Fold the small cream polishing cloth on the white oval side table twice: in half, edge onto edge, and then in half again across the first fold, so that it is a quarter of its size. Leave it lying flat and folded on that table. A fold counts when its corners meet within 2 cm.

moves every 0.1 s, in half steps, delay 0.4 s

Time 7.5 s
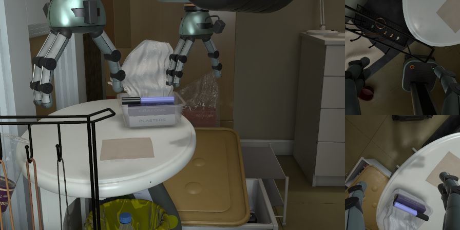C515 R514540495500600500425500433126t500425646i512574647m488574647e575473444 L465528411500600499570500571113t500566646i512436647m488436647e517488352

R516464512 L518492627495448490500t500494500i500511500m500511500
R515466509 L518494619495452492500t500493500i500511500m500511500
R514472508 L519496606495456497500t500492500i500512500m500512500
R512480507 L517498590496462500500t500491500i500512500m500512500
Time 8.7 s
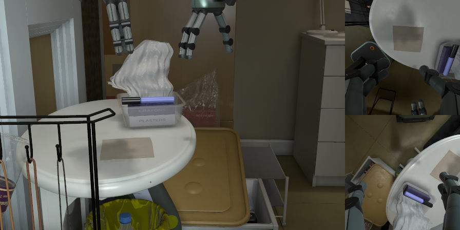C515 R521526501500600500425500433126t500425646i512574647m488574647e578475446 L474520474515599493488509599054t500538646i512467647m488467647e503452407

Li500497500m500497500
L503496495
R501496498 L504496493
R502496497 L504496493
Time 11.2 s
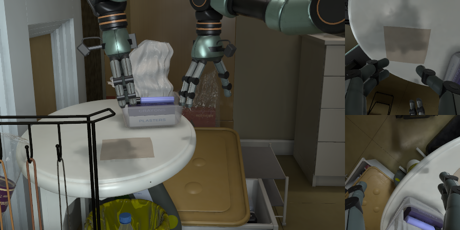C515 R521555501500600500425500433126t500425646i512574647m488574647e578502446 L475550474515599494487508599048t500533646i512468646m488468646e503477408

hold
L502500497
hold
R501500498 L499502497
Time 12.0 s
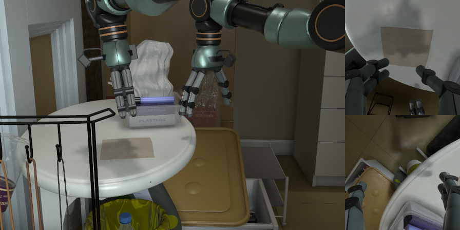C515 R521560501500600500425500433126t500425646i512574647m488574647e578509446 L475554474515599494487508599048t500533646i512468646m488468646e503485408

L500546496505498510500
L502534497505500508500
L501518498
L503508495501500503500t500501500
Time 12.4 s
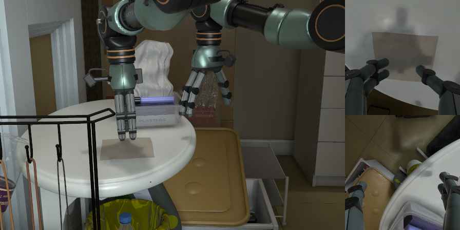C515 R521560501500600500425500433126t500425646i512574647m488574647e578509446 L474568473503600496486504599048t500533646i512468646m488468646e506488406

hold
L501506494
Lt500502500m500500501
Lt500503500
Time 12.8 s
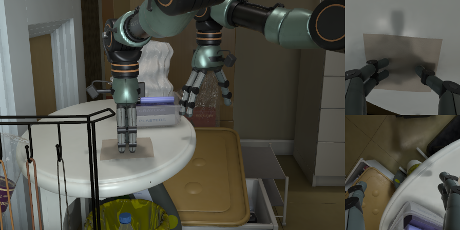C515 R521560501500600500425500433126t500425646i512574647m488574647e578509446 L474574474498600499486501599046t500531645i512468646m488468646e507489406

Lt500499501i500502501m500502501
Lt500496501i500505501m500504501
Li500505500
Lt500495500i500506500m500505500
L503506492t500494500i500506500m500505500
Li500505500m500505500
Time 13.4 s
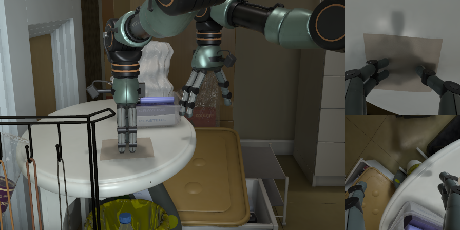C515 R521560501500600500425500433126t500425646i512574647m488574647e578509446 L474574474498600499486501599047t500532645i512468646m488468646e507489406

Lt500495500i500506500m500505500
Lt500495500i500506500m500505500
Lt500495500i500506500m500505500
Lt500495500i500506500m500505500
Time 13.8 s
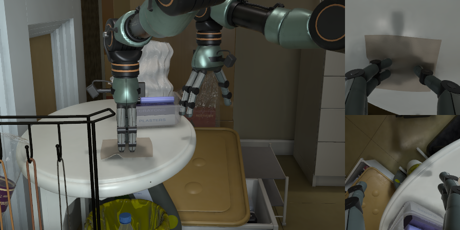C515 R521560501500600500425500433126t500425646i512574647m488574647e578509446 L474574474498600499486500599038t500528646i512474647m488472647e507489406

Lt500495500i500505500m500504500
Lt500495500i500505500m500504500
Lt500495500i500505500m500504500
Lt500496500i500505500m500504500
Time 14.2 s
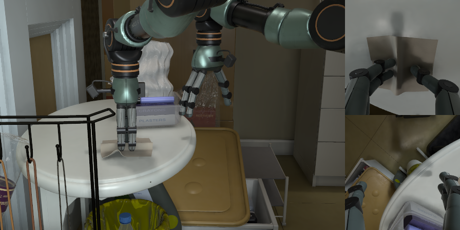C515 R521560501500600500425500433126t500425646i512574647m488574647e578509446 L474574474498600499486500599027t500523645i512481647m488477646e507490406

Lt500496500i500505500m500504500
Lt500496500i500505500m500504500
Lt500496501i500505500m500504501
Lt500496501i500505500
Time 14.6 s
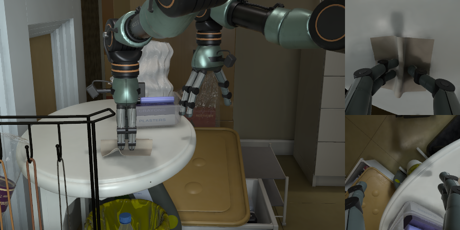C515 R521560501500600500425500433126t500425646i512574647m488574647e578509446 L474574474498600499486500599016t500517645i512486647m488482646e507490406

Lt500496500i500505500m500504500
Lt500495500i500505500m500505500
Lt500495500i500505500
Lm500504500
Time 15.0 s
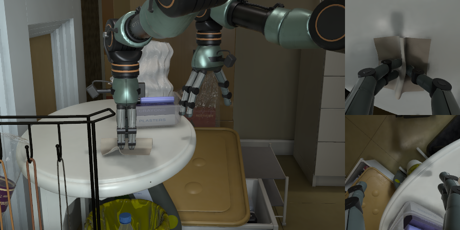C515 R521560501500600500425500433126t500425646i512574647m488574647e578509446 L474574474498600499486500599006t500512645i512492646m488487646e507490406

Lt500501500i500501499m500504500
Li500501499m500505500
hold
Lm500505500
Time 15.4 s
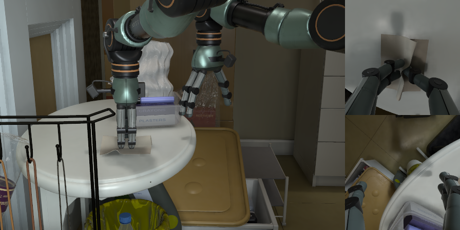C515 R521560501500600500425500433126t500425646i512574647m488574647e578509446 L474574474498600499486500599000t500508646i512496647m488491646e507490406

Lm500502500
Lt500497499i500503499m500502499
Lt500493497i500506498m500504498
L504490493504504493500t500491496i500507497m500506497
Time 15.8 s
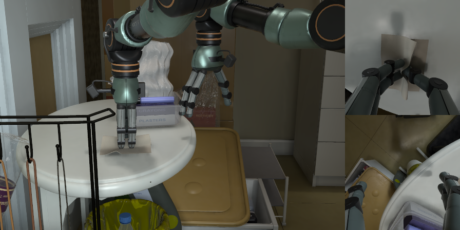C515 R521560501500600500425500433126t500425646i512574647m488574647e578509446 L474574474498600499486500599000t500509645i512496647m488495646e507490406

L504464493511512483500
L504440498520526479500
L506434501529540483500
L511446502532552490500
L510460504531560496500
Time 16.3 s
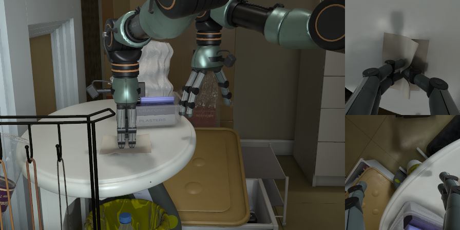C515 R521560501500600500425500433126t500425646i512574647m488574647e578509446 L474573474500600500487500599000t500509645i512497647m488496646e508492405

L510472506530564497500
L509482508529562499500
L509484508527562498500
L510484506523558498500
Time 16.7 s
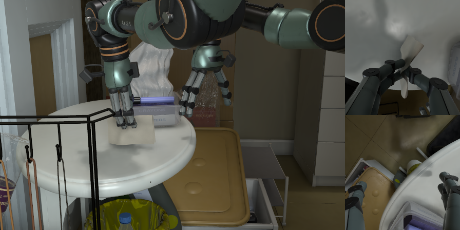C515 R521560501500600500425500433126t500425646i512574647m488574647e578509446 L476561475514598517514481597000t500508645i512497647m488496646e510501397

L507488504515542498500
hold
L501496498503502499500
hold
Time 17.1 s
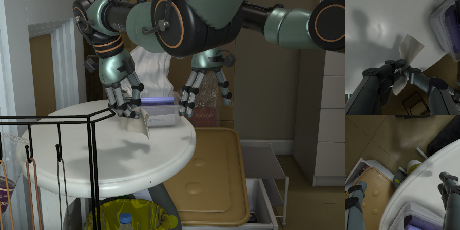C515 R521560501500600500425500433126t500425646i512574647m488574647e578509446 L478557477526592528555462574000t500508645i512497647m488496646e508502394

L501498498500500500500
hold
hold
hold
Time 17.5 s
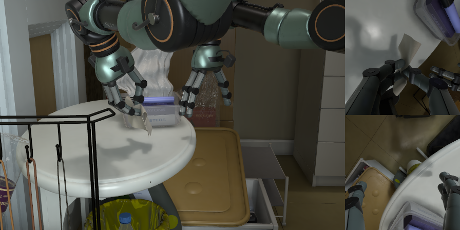C515 R521560501500600500425500433126t500425646i512574647m488574647e578509446 L479555477533590529567456560000t500508645i512497647m488496646e505501395

hold
hold
hold
hold
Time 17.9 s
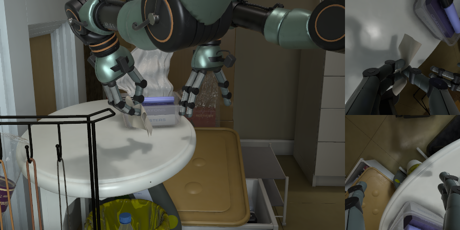C515 R521560501500600500425500433126t500425646i512574647m488574647e578509446 L479555478533590529567456560000t500508645i512497647m488496646e505501395

hold
L490516486506500494500
L476534474513500487500
L470540469515500483500
L468538468515500483500
L470534472514500485500
L472532473513500487500
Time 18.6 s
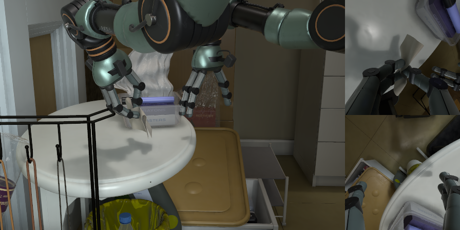C515 R521560501500600500425500433126t500425646i512574647m488574647e578509446 L477558476535588532566453559000t500508645i512497647m488496646e504501394

L474526474511500490500
L476524474507500493500
L477516476505500496500
L479510477
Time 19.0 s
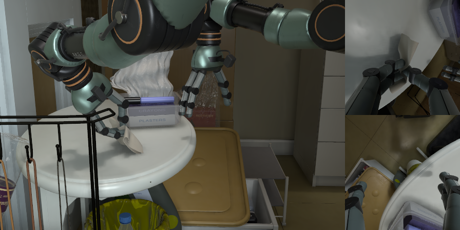C515 R521560501500600500425500433126t500425646i512574647m488574647e578509446 L470566470546579541559439553000t500508645i512497647m488496646e495501388

L490500486501500498500
L499498494
hold
hold
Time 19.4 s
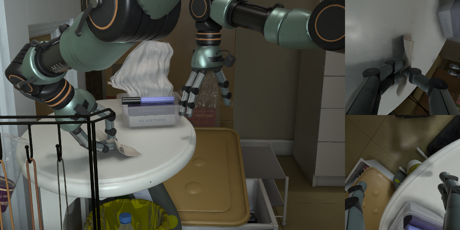C515 R521560501500600500425500433126t500425646i512574647m488574647e578509446 L464571465550574545556433549000t500508645i512497647m488496646e488498386

hold
hold
L504496498
hold
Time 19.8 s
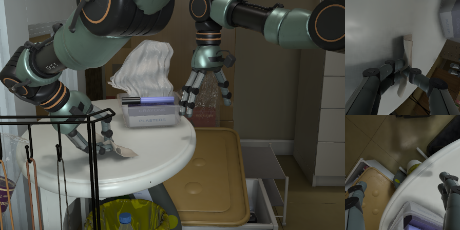C515 R521560501500600500425500433126t500425646i512574647m488574647e578509446 L463571464550574545555433549000t500508645i512497647m488496646e486496386

hold
L503496499
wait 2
L504492498494500506500
L504486498490500513500t500497498i500501498m500500499
L500480496487500518500t500511500i500486500m500486500
L497476493483504520500t500523500i500475500m500474500
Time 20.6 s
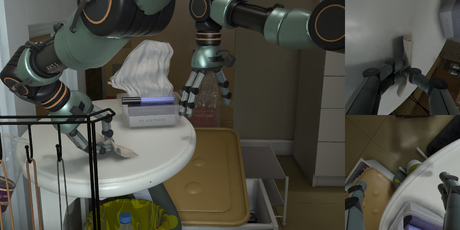C515 R521560501500600500425500433126t500425646i512574647m488574647e578509446 L464571464550574545555433549000t500508645i512497647m488496646e486496386

L495472492480520525500t500524501i500473501m500474501
L494472494480542528500
L497470501485560528500m500491500
L503474502489570526500
